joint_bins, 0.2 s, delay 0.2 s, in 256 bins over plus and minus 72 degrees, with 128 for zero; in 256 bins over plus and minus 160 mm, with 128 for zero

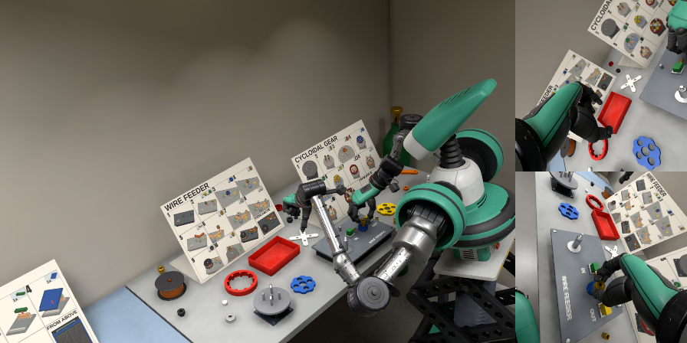R joints 102 30 -87 135 58 -78 70, 350 61 91, 0 0 -100, 78 62 0, 16, tips 17 32 125, 25 59 124, 6 67 126, -9 42 56, -22 42 51. L joints 28 69 16 125 87 -85 -8, 454 306 206, 17 5 -98, -76 64 -10, 33, tips 15 -14 124, 15 -79 126, 7 -44 74, -10 -41 66, -21 -39 59. Torso joints 180. Base. Camera -353 1464 1169, 56 -68 -48, -81 -58 -12

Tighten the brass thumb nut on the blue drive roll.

128 128 128 128 128 128 128 82 130 121 128 128 135 128 128 131 127 128 126 131 128 127 129 128 128 128 128 128 128 128 88 128 128 128 128 128 128 128 128 128 128 128 128 128 128 128 128 128 128 128
